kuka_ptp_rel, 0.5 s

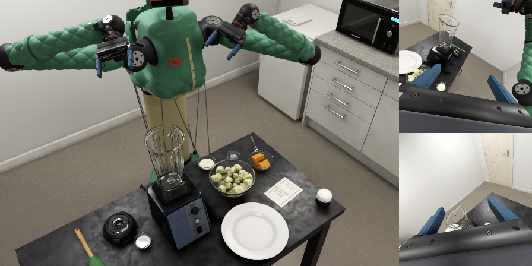R joints 17 106 23 135 61 -81 -96, 567 -488 663, 87 -39 -30, -46 -86 -21, 101. L joints 79 37 -41 133 -83 67 29, 515 -26 563, 14 -87 -47, -95 -26 19, 110. Torso joints 762. Camera 1597 -787 1267, -65 39 -66, 54 84 -4

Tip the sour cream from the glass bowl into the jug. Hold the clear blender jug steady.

R: PTP_REL {A1 -17.15, A2 16.08, A3 4.25, A4 -0.57, A5 1.46, A6 0.01, A7 16.60}
R: GRIP(86.5)
L: PTP_REL {A1 -0.09, A2 -2.23, A3 -12.43, A4 1.40, A5 -13.55, A6 6.71, A7 10.84}
SET_torso({t1 1.1})
